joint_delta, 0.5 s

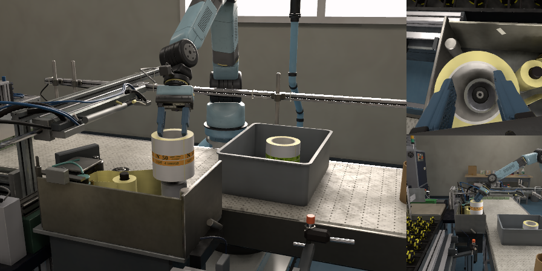R joints -19 31 -15 92 34 22 145, 972 133 237, 60 17 -78, 27 -96 0, 51. Camera 2066 655 580, -89 -36 -28, -37 93 -1

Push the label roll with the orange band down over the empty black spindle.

R505504506507507489492514
